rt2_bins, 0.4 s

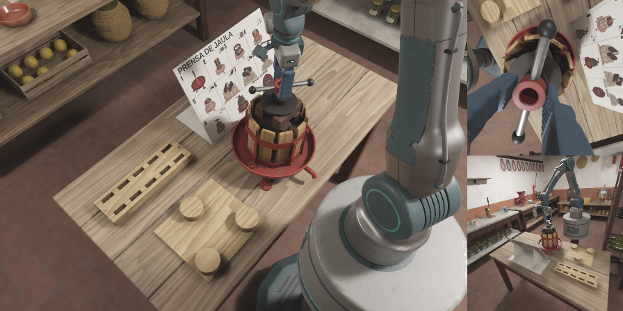R 441 -203 327, 0 0 -100, 74 -67 0, 41. Base. Camera 98 430 1029, 35 -43 -83, -79 -62 -1

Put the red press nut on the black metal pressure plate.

0 128 128 128 128 128 128 94 128 128 128
